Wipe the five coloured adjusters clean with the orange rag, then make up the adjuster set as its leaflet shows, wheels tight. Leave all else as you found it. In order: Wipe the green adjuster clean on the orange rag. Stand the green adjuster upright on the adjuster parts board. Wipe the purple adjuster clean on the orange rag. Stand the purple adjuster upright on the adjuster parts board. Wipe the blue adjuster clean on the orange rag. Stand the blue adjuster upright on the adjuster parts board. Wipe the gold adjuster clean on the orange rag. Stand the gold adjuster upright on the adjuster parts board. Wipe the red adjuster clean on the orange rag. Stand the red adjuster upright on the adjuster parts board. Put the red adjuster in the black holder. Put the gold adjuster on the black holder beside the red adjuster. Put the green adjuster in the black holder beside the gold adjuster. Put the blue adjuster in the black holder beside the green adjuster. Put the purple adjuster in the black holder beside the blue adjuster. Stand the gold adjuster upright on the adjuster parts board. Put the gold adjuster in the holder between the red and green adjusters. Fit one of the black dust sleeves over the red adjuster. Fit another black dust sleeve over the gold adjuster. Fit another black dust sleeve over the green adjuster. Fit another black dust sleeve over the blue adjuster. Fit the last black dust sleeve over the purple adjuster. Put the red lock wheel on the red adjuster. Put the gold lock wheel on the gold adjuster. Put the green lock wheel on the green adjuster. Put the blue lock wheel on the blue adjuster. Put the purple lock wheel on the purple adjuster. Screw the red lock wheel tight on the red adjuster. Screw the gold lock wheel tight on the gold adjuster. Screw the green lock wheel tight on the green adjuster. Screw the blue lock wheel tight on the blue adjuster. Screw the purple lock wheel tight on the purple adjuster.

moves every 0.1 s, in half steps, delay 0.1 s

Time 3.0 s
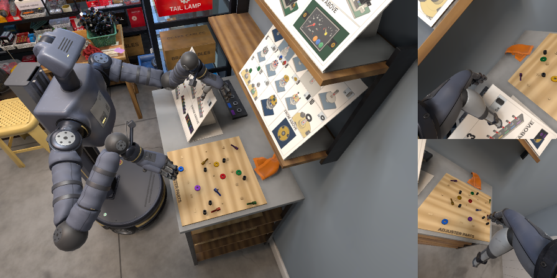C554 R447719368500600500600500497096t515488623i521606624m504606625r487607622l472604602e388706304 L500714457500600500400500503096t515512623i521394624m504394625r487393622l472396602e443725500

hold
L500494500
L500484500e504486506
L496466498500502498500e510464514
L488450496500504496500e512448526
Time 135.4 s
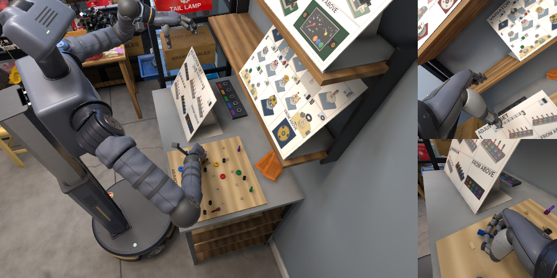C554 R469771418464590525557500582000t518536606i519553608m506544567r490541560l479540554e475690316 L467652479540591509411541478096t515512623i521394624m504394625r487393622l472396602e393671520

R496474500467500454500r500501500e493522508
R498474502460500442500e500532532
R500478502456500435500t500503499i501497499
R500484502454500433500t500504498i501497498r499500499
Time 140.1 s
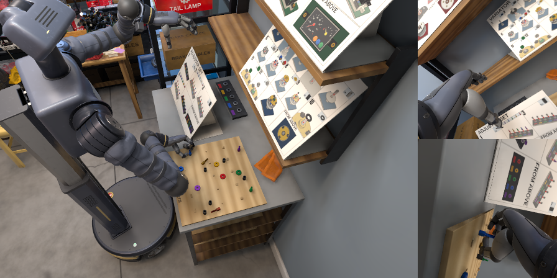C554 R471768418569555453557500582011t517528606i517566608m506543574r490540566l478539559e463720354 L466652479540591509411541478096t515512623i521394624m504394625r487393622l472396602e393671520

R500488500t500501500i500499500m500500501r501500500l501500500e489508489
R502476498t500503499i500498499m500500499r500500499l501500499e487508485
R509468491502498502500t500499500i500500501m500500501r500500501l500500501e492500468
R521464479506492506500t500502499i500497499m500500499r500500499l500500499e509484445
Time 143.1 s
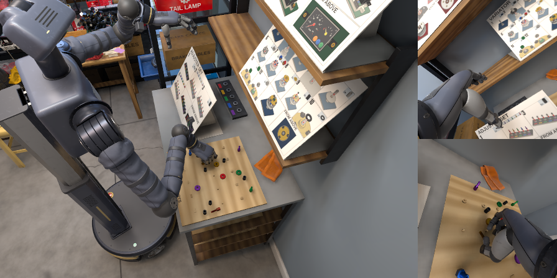C554 R489768409500600500597500476008t517531606i518563608m506543574r490540566l479539559e454721335 L466652479540591509411541478096t515512623i521394624m504394625r487393622l472396602e393671520

R500526498
R498518500
R500508500
hold
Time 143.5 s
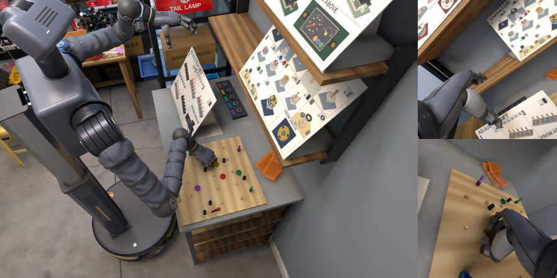C554 R489773409500600500597500476007t517531606i518563608m506543574r490540566l479539559e454721335 L466652479540591509411541478096t515512623i521394624m504394625r487393622l472396602e393671520

hold
R500502498t500504500i500496500
Rt500505500
Ri500495500
Ri500495500
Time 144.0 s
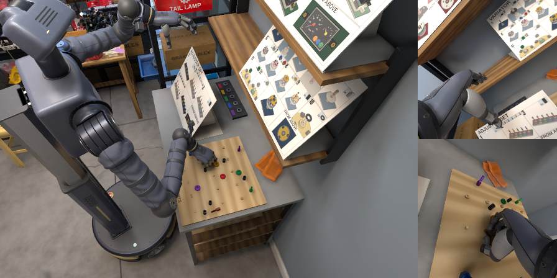C554 R489773409500600500597500476002t518534606i518560607m506543574r490540566l479539559e454721335 L466652479540591509411541478096t515512623i521394624m504394625r487393622l472396602e392671520

hold
Rt500501500i501495500
Rt500502500i501495500
Rt500498500i500498500
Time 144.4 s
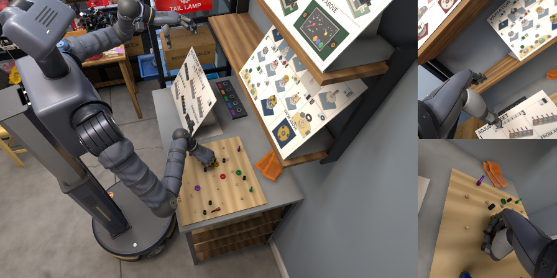C554 R489773409500600500597500476000t517536607i519555608m506543574r490540566l479539559e454721335 L466652479540591509411541478096t515512623i521394624m504394625r487393622l472396602e393671520

Rt500500499i500499499r500500499
Rt500503498i500498498m500500497r500500497l500500498
hold
Rt501504498i501497499m500500497r500500497l501500497
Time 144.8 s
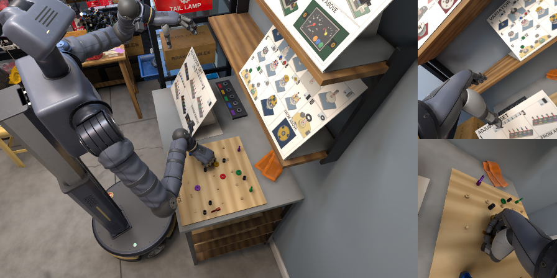C554 R489773409500600500597500476000t517536606i519554607m507543572r490540564l479539558e454721334 L466652479540591509411541478096t515512623i521394624m504394625r487393622l472396602e393671520

R500496500t501503499m500500497r500500497
R502490500i500497499m500500497r500500497l501501498
R508476500t500502499i500498499m500500497r500500497l500500498
R516460497r500501498l500501498
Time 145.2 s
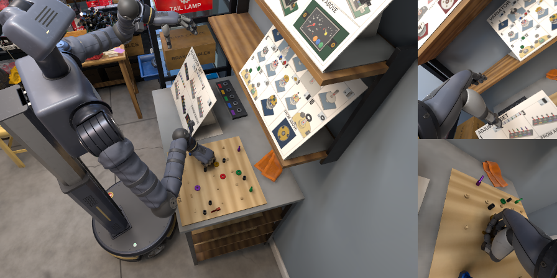C554 R489772409500600500597500476000t518536606i519554608m507543569r490540561l479540555e454721334 L466652479540591509411541478096t515512623i521394624m504394625r487393622l472396602e393671520

R536450494t500501499m500501499
R558448492502500500500l500501500
R585458487r499501501
R607474483e544468495 L500500500
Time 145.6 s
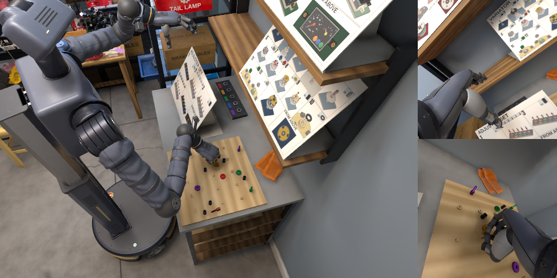C554 R499762408500600501597500476000t517536605i519554607m507544567r490541560l479540554e460717333 L466652479540591509411541478096t515512623i521394624m504394625r487393622l472396602e393671520

R621488481502500500500e544468499
R627496480e538472506
R627500480502502498500e537474514
R627500482502502498500t501503500
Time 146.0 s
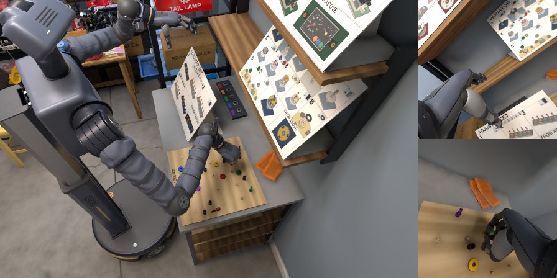C554 R524759404500600501597501476000t517536605i519554607m507544567r490541560l479541554e469711335 L466652479540591509411541478096t515512623i521394624m504394625r487393622l472396602e393671520

R625504480r500500499 L500500500
R619508481502500498500t501503499i500497498m500500499l500500499
R607518483t500504498i500496498r500501498
R589530489502500498500m500500498r500501498l500500498
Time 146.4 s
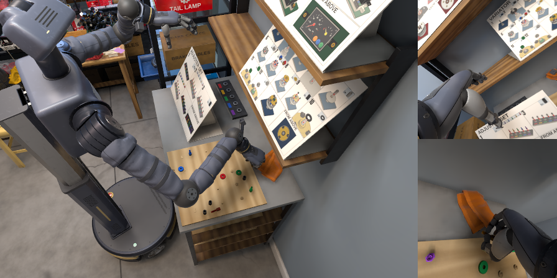C554 R550761399500600502597500475000t518536606i519554608m507544567r490541560l478541554e476706342 L466652479540591509411541478096t515512623i521394624m504394625r487393622l472396602e393671520

R564536492502500498500
R540534496
R520524497
R506514500
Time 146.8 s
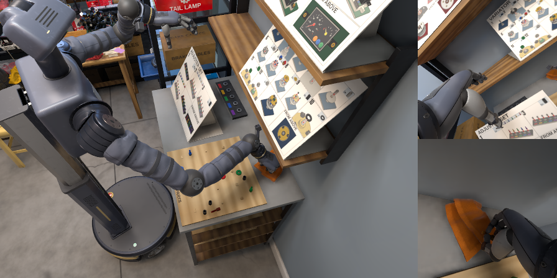C554 R563767398500600503597501475000t518536606i519554608m507544565r490542558l478541552e478706350 L467652479540591509411541478096t515512623i521394624m504394625r487393622l472396602e393671520

Rt501503499
Rt500502499i500498499m500500501l501500501
R500500500r500500501
Rm500500502l501500502
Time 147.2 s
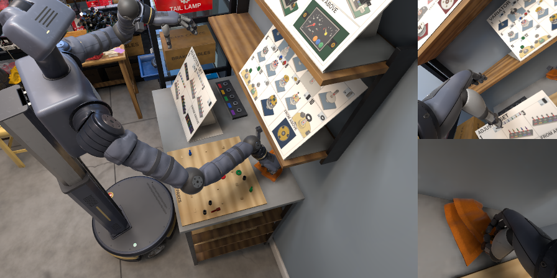C554 R563768398501600503597500475000t518536606i519554608m507544566r490542558l478541553e478706350 L466652479540591509411541478096t515512623i521394624m504394625r487393622l472396602e393671520

R500502500r500499502
R498510500
R498520498
R500524498
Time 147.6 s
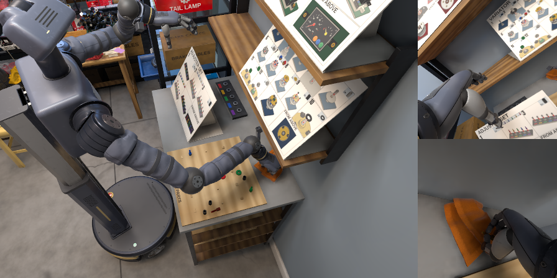C554 R563770398501600503597500475000t518536606i519554608m507544567r490541560l479541554e478706351 L466652479540591509411541478096t515512623i521394624m504394625r487393622l472396602e393671520

R500522500
R500516500
R504512500
R518510495
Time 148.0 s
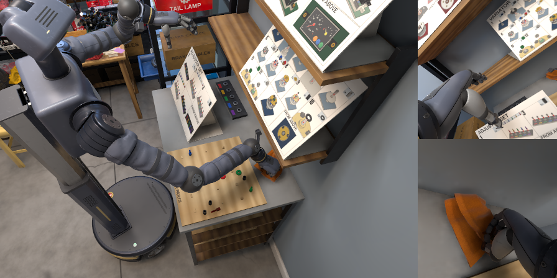C554 R564774398501600503597500475000t518537606i519554608m507544567r490541560l479541554e478707353 L466652479540591509411541478096t515512623i521394624m504394625r487393622l472396602e393671520

R528508492
R508506498
R478506505t500503499i500497499
R458506509r500501499
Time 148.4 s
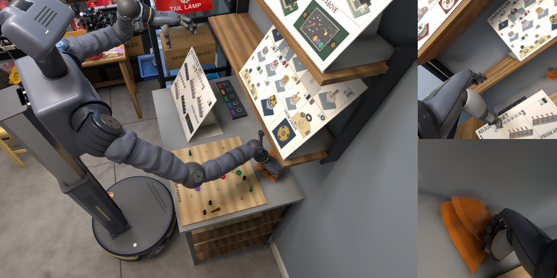C554 R566774397501600503597500475000t518537605i519554607m507544567r490541560l479541554e478706353 L466652479540591509411541478096t515512623i521394624m504394625r487393622l472396602e393671520

R458506509t500503499m500500499l500500499
R486506503i501496499m500500498r500501498
R522506495l500500498
R541506489r500500498
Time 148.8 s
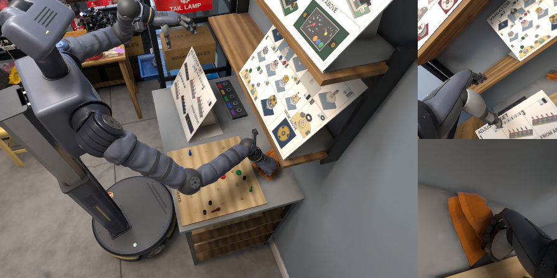C554 R561774398501600503597499475000t518536606i519553607m507544566r490542559l478541554e477708352 L466652479540591509411541478096t515512623i521394624m504394625r487393622l472396602e393671520

R539506490m500500499
R508506496
R474504504e493506480
R458506509e486512471
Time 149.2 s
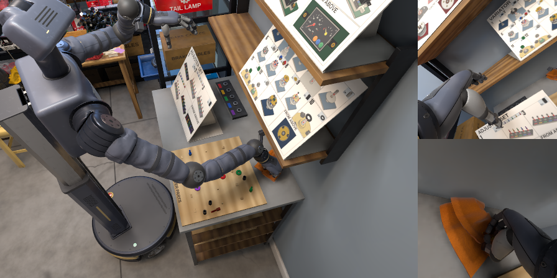C554 R566774398501600504597500475000t518536606i519553608m507544565r490542557l478541552e478706353 L466652479540591509411541478096t515512623i521394624m504394625r487393622l472396602e393671520

R460506508
R488506501
R520506493
R539506488
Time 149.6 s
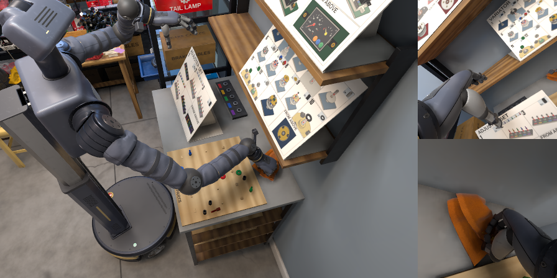C554 R561774398501600503597499475000t517536606i519553608m507544565r490542557l478541552e477707352 L466652479540591509411541478096t515512623i521394624m504394625r487393622l472396602e393671520

R539506488
R510506495
R476506505
R456506509
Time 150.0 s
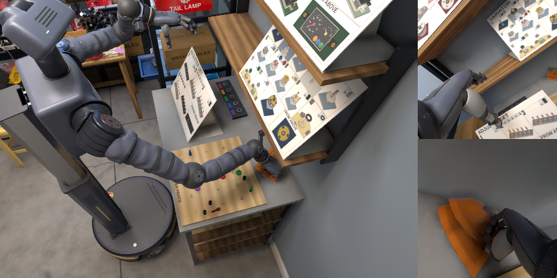C554 R566774397501600503597500475000t517536606i519553608m507544565r490542557l478541552e478706353 L466652479540591509411541478096t515512623i521394624m504394625r487393622l472396602e393671520

R458506509
R488508501
R520508493
R524506493
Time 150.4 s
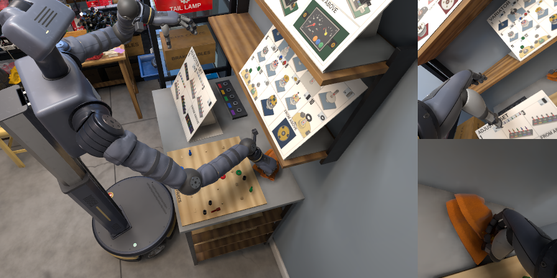C554 R561774398501600503597499475000t517536606i519553607m507544565r490542557l478541552e477707352 L466652479540591509411541478096t515512623i521394624m504394625r487393622l472396602e393671520

hold
hold
hold
R518506493
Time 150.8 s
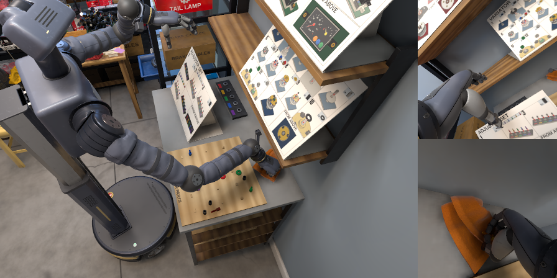C554 R563774398501600503597500475000t517536606i519553607m507544565r490542557l478541552e478707352 L466652479540591509411541478096t515512623i521394624m504394625r487393622l472396602e393671520

R529508490
R508506498
R476506505
R456506509
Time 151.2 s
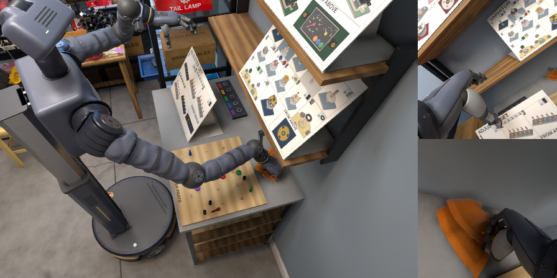C554 R566774397501600503597500475000t517536606i519553608m507544565r490542557l478541552e478706353 L466652479540591509411541478096t515512623i521394624m504394625r487393622l472396602e393671520

R456506509
R486508501
R520508493
R537506488
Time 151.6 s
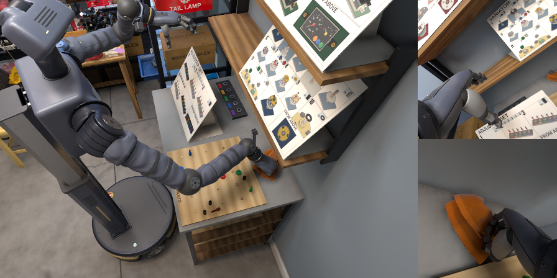C554 R561774398501600503597499475000t517536606i519553608m507544565r490542557l478541552e477708352 L466652479540591509411541478096t515512623i521394624m504394625r487393622l472396602e393671520

R537506490
R508506496
R474506504
R454506509e484512471
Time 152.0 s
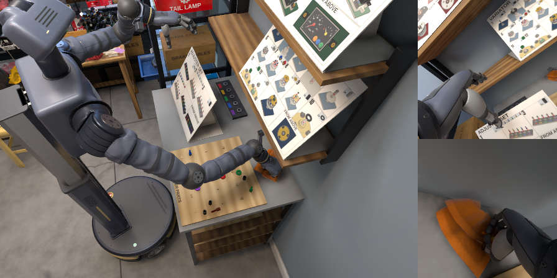C554 R565774397501600503597500475000t517536606i519553608m507544565r490542557l478541552e478707353 L466652479540591509411541478096t515512623i521394624m504394625r487393622l472396602e393671520

R457506511e486510475
R486506503
R520506493
R537506490
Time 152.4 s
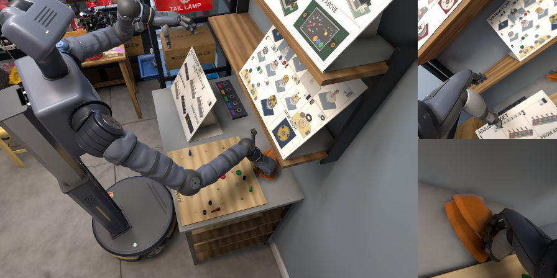C554 R560774399501600503597499475000t517536606i519553608m507544565r490542557l478541552e477707351 L466652479540591509411541478096t515512623i521394624m504394625r487393622l472396602e393671520

R535506490
R508506496
R474506504
R456506509
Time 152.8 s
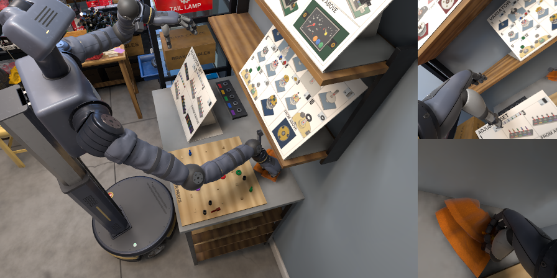C554 R564774398501600503597500475000t517536606i519553608m507544565r490542557l478541552e478707352 L466652479540591509411541478096t515512623i521394624m504394625r487393622l472396602e393671520

R458506509
R486506501
R518508493
R537506488
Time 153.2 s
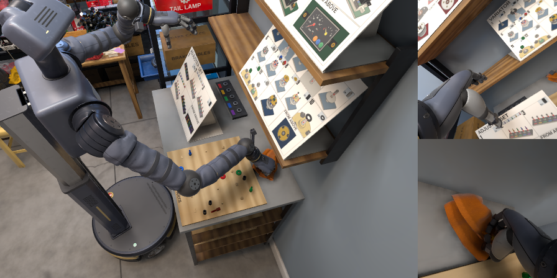C554 R559774398501600503597499475000t517536606i519553608m507544565r490542557l478541552e476708350 L466652479540591509411541478096t515512623i521394624m504394625r487393622l472396602e393671520

R537506488
R508506496
R474506504
R456506507
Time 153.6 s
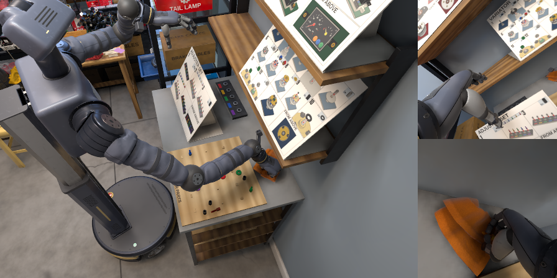C554 R563774397501600503597500475000t517536605i519553608m507544565r490542557l478541552e477707351 L466652479540591509411541478096t515512623i521394624m504394625r487393622l472396602e393671520

R456506507
R486508501
R520506495
R537506490
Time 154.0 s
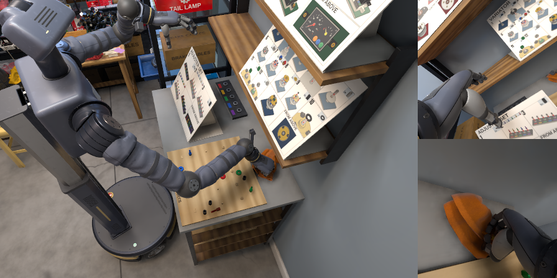C554 R558774398501600503597499475000t517536606i519553608m507544565r490542557l478541552e476708349 L466652479540591509411541478096t515512623i521394624m504394625r487393622l472396602e393671520

R537506490
R508506496
R474506504
R454506509e484512473
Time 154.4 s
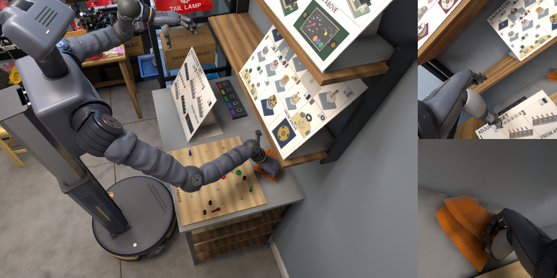C554 R562774397501600503597500475000t517536606i519553608m507544565r490542557l478541552e476708350 L466652479540591509411541478096t515512623i521394624m504394625r487393622l472396602e393671520

R456506509e486510475
R486506501e498502494
R520508495
R537508490
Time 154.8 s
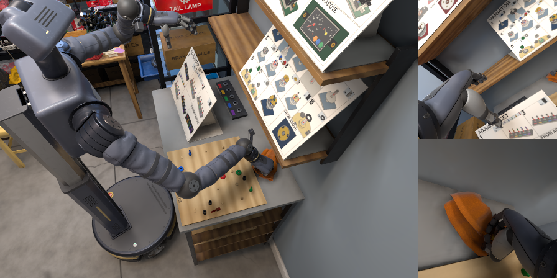C554 R557774398501600503597499475000t517536606i519553608m507544565r490542557l478541552e476708349 L466652479540591509411541478096t515512623i521394624m504394625r487393622l472396602e393671520

R535506490
R506506496
R476506503
R456506507
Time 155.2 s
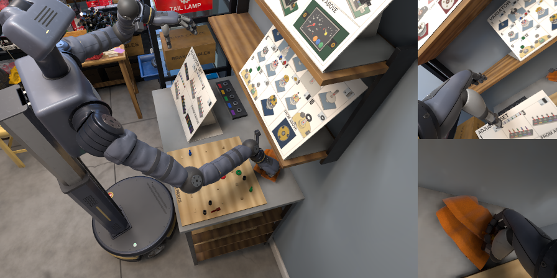C554 R561774397501600503597500475000t517536605i519553608m507544565r490542557l478541552e476708350 L466652479540591509411541478096t515512623i521394624m504394625r487393622l472396602e393671520

R456506509
R486506503
R520508495
R539506490
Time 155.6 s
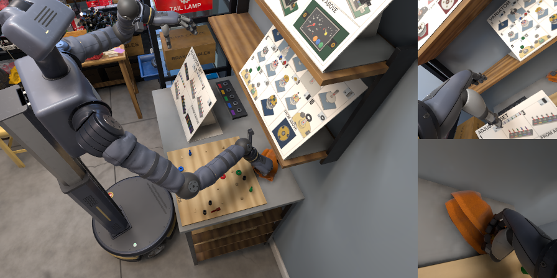C554 R557774398501600503597499475000t517536606i519553608m507544565r490542557l478541552e475709348 L466652479540591509411541478096t515512623i521394624m504394625r487393622l472396602e393671520

R537506490
R508506496
R474506504
R456508509500502500500
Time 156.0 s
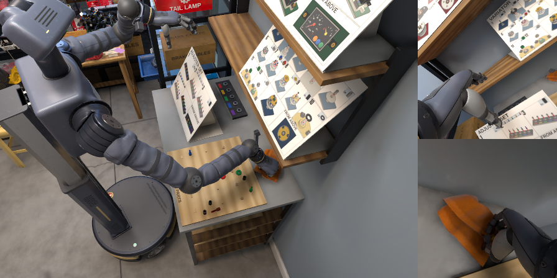C554 R561774398501600503597500475000t517536605i519553608m507544565r490542557l478541552e476708349 L466652479540591509411541478096t515512623i521394624m504394625r487393622l472396602e393671520

R456508509
R486506501
R518504493
R522504495
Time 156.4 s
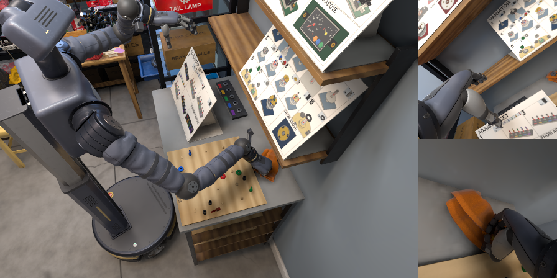C554 R556774398502600503597499475000t517536606i519553608m507544565r490542557l478541552e475709348 L466652479540591509411541478096t515512623i521394624m504394625r487393622l472396602e393671520

R510504497
hold
hold
R500502498
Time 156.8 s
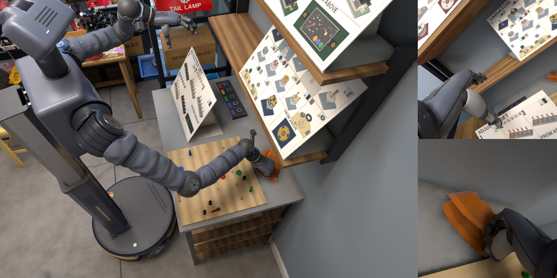C554 R558774398501600504597500475000t517536606i519553608m507544565r490542557l478541552e475709348 L466652479540591509411541478096t515512623i521394624m504394625r487393622l472396602e393671520

R500496498
R498482496
R496468494e507490480
R487454485500504500500t501503499i500498498m500500501r500500501l500500501e504488466
